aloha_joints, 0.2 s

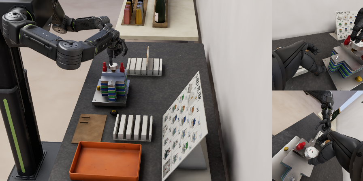R joints 81 36 -95 107 94 -48 -24, 438 -3 1017, 1 0 -100, 0 100 0, 63, tips 13 2 105, 20 78 106, 5 76 105, -8 33 60, -18 32 52. L joints -5 37 -8 123 51 -56 37, 441 158 964, -1 -64 -77, -100 1 0, 51, tips 13 -8 105, 20 -71 106, 5 -71 105, -8 -34 56, -18 -32 50. Torso joints 820. Base. Camera 698 -1558 1882, -8 83 -56, 100 8 -1
[-0.082, 0.644, -0.145, 2.140, 0.896, -0.981, 0.649, 0.63, 0.013, -0.008, 0.105, 0.020, -0.071, 0.106, 0.005, -0.071, 0.105, -0.008, -0.034, 0.056, -0.018, -0.032, 0.050, 1.414, 0.627, -1.651, 1.874, 1.633, -0.836, -0.410, 0.78, 0.013, 0.002, 0.105, 0.020, 0.078, 0.106, 0.005, 0.076, 0.105, -0.008, 0.033, 0.060, -0.018, 0.032, 0.052, 0.820, 0.000, 0.000, 0.000]

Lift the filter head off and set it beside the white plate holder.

[-0.082, 0.644, -0.145, 2.141, 0.896, -0.980, 0.649, 0.63, 0.013, -0.008, 0.105, 0.020, -0.071, 0.106, 0.005, -0.072, 0.105, -0.008, -0.034, 0.055, -0.018, -0.032, 0.050, 1.414, 0.627, -1.651, 1.874, 1.633, -0.836, -0.410, 1.00, 0.013, -0.010, 0.104, 0.018, 0.087, 0.105, 0.003, 0.089, 0.106, -0.011, 0.073, 0.103, -0.022, 0.062, 0.088, 0.820, 0.000, 0.000, 0.000]
